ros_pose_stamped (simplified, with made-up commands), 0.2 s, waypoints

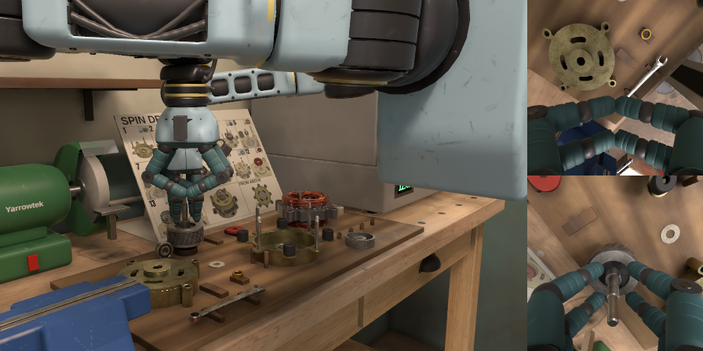R 551 45 93, -1 0 -100, -87 50 1, 22, tips 18 -19 131, 19 19 131, -19 19 131, -19 -19 131. L 377 169 164, 0 0 -100, -78 -62 0, 0, tips 19 7 108, 19 -7 109, -19 -7 109, -19 6 109. Base. Camera -135 573 318, 67 -72 -18, -74 -68 0
right_pose: {position: {x: 0.5512, y: 0.0452, z: 0.0933}, orientation: {x: 0.501, y: -0.866, z: -0.002, w: 0.004}}
right_gripper: {position: 0.0220}
right_thumb: {thumb_x: 0.0181, thumb_y: -0.0189, thumb_z: 0.1314}
right_index: {index_x: 0.0186, index_y: 0.0192, index_z: 0.1310}
right_middle: {middle_x: -0.0186, middle_y: 0.0190, middle_z: 0.1310}
right_ring: {ring_x: -0.0186, ring_y: -0.0193, ring_z: 0.1314}
left_pose: {position: {x: 0.3773, y: 0.1693, z: 0.1640}, orientation: {x: 0.901, y: -0.434, z: 0.001, w: 0.000}}
left_gripper: {position: 0.0000}
left_thumb: {thumb_x: 0.0185, thumb_y: 0.0066, thumb_z: 0.1084}
left_index: {index_x: 0.0186, index_y: -0.0065, index_z: 0.1085}
left_middle: {middle_x: -0.0186, middle_y: -0.0066, middle_z: 0.1086}
left_ring: {ring_x: -0.0186, ring_y: 0.0065, ring_z: 0.1089}
base: {forward: 0.0000, left: 0.0000, turn_left: 0.000}

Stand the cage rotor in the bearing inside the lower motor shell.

right_pose: {position: {x: 0.5527, y: 0.0447, z: 0.0900}, orientation: {x: 0.500, y: -0.866, z: 0.001, w: 0.000}}
right_gripper: {position: 0.0221}
right_thumb: {thumb_x: 0.0181, thumb_y: -0.0189, thumb_z: 0.1309}
right_index: {index_x: 0.0186, index_y: 0.0193, index_z: 0.1310}
right_middle: {middle_x: -0.0186, middle_y: 0.0189, middle_z: 0.1307}
right_ring: {ring_x: -0.0186, ring_y: -0.0194, ring_z: 0.1309}
left_pose: {position: {x: 0.3772, y: 0.1697, z: 0.1639}, orientation: {x: 0.901, y: -0.434, z: 0.001, w: 0.001}}
left_thumb: {thumb_x: 0.0185, thumb_y: 0.0057, thumb_z: 0.1076}
left_index: {index_x: 0.0186, index_y: -0.0054, index_z: 0.1076}
left_middle: {middle_x: -0.0186, middle_y: -0.0047, middle_z: 0.1073}
left_ring: {ring_x: -0.0186, ring_y: 0.0054, ring_z: 0.1078}
base: {forward: 0.0000, left: 0.0001, turn_left: 0.000}
